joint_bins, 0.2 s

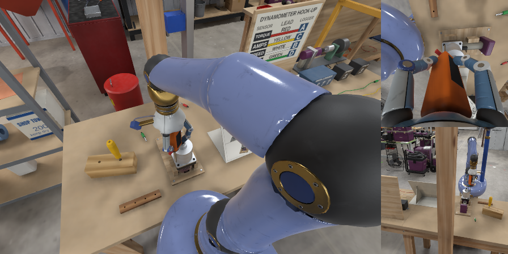R joints -15 -11 -5 124 -2 67 45, 337 42 263, -1 -1 -100, 83 -56 0, 40, tips 0 -24 145, 21 16 146, -30 17 145. Torso joints 592. Base. Camera 10 121 732, 59 -25 -77, -39 -92 0

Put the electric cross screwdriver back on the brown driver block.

128 126 128 129 128 128 127 46 128 128 128 128 128 128 128 128 128 128 128 128 128
